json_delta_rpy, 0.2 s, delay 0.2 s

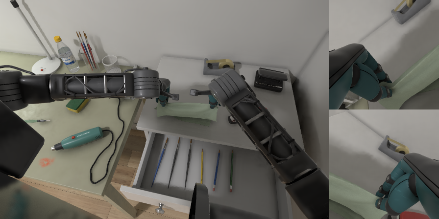R 529 -201 960, 1 1 -100, 100 0 1, 0, tips 15 33 124, 21 46 124, 4 45 124, -12 47 122. L 515 -23 945, 0 0 -100, -100 0 0, 0, tips 14 -36 125, 22 -50 126, 5 -48 126, -12 -47 122. Base. Camera 70 -158 1523, 57 17 -80, 22 -97 -5

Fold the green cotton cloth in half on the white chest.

{"right": {"position": {"x": -2.0, "y": 5.8, "z": -3.6}}, "left": {"position": {"x": -1.2, "y": 6.4, "z": -3.7}}}
